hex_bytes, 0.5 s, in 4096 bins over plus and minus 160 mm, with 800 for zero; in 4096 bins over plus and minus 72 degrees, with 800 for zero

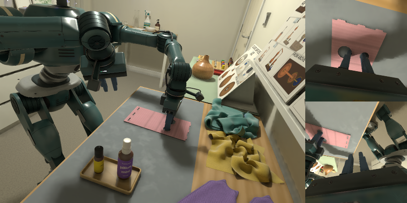R -97 247 528, 8 84 54, -97 19 -15, 18. L 117 400 590, 0 100 0, -33 0 -94, 29. Base. Camera 412, 6 47 88, 99 -14 0

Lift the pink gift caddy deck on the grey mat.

885615A9C9026E89D1D6D7FD806807800800800D17800800800
